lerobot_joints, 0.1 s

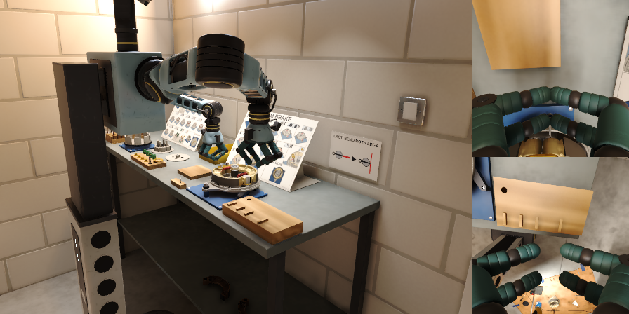R joints 31 105 -43 141 90 -74 122, 301 -334 201, 0 0 -100, 18 -98 0, 20, tips 19 -18 109, 19 18 109, -19 18 108, -19 -18 109. L joints 67 42 -91 104 -111 78 64, 432 142 75, 1 0 -100, 100 -1 1, 0, tips 19 6 108, 19 -6 108, -19 -8 109, -19 7 109. Torso joints 814. Base. Camera -308 -1103 527, 54 79 -29, 82 -57 0
{"right_j1.pos": 31.3, "right_j2.pos": 104.6, "right_j3.pos": -42.6, "right_j4.pos": 140.7, "right_j5.pos": 89.7, "right_j6.pos": -73.9, "right_j7.pos": 121.9, "right_grip.pos": 18, "right_thumb_x.pos": 18.5, "right_thumb_y.pos": -18.0, "right_thumb_z.pos": 109.5, "right_index_x.pos": 18.6, "right_index_y.pos": 17.9, "right_index_z.pos": 109.0, "right_middle_x.pos": -18.6, "right_middle_y.pos": 17.5, "right_middle_z.pos": 108.5, "right_ring_x.pos": -18.6, "right_ring_y.pos": -17.6, "right_ring_z.pos": 108.8, "left_j1.pos": 67.3, "left_j2.pos": 41.9, "left_j3.pos": -91.1, "left_j4.pos": 104.0, "left_j5.pos": -111.3, "left_j6.pos": 78.3, "left_j7.pos": 63.6, "left_grip.pos": 0, "left_thumb_x.pos": 18.7, "left_thumb_y.pos": 5.6, "left_thumb_z.pos": 108.1, "left_index_x.pos": 18.6, "left_index_y.pos": -5.9, "left_index_z.pos": 108.2, "left_middle_x.pos": -18.6, "left_middle_y.pos": -7.8, "left_middle_z.pos": 108.9, "left_ring_x.pos": -18.6, "left_ring_y.pos": 7.5, "left_ring_z.pos": 109.0, "t1.pos": 814.5, "forward.pos": 0.0, "left.pos": 0.0, "turn_left.pos": 0.0}

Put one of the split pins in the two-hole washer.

{"right_j1.pos": 31.3, "right_j2.pos": 104.4, "right_j3.pos": -42.5, "right_j4.pos": 140.6, "right_j5.pos": 89.6, "right_j6.pos": -74.0, "right_j7.pos": 121.9, "right_grip.pos": 18, "right_thumb_x.pos": 18.5, "right_thumb_y.pos": -18.4, "right_thumb_z.pos": 109.5, "right_index_x.pos": 18.6, "right_index_y.pos": 18.2, "right_index_z.pos": 109.0, "right_middle_x.pos": -18.6, "right_middle_y.pos": 17.1, "right_middle_z.pos": 108.2, "right_ring_x.pos": -18.6, "right_ring_y.pos": -17.2, "right_ring_z.pos": 108.5, "left_j1.pos": 66.4, "left_j2.pos": 39.4, "left_j3.pos": -91.0, "left_j4.pos": 109.0, "left_j5.pos": -112.6, "left_j6.pos": 81.0, "left_j7.pos": 75.2, "left_grip.pos": 0, "left_thumb_x.pos": 18.5, "left_thumb_y.pos": 3.5, "left_thumb_z.pos": 106.4, "left_index_x.pos": 18.6, "left_index_y.pos": -1.5, "left_index_z.pos": 104.9, "left_middle_x.pos": -18.6, "left_middle_y.pos": -0.8, "left_middle_z.pos": 103.9, "left_ring_x.pos": -18.6, "left_ring_y.pos": 0.5, "left_ring_z.pos": 104.1, "t1.pos": 814.5, "forward.pos": -0.1, "left.pos": 0.0, "turn_left.pos": 0.0}
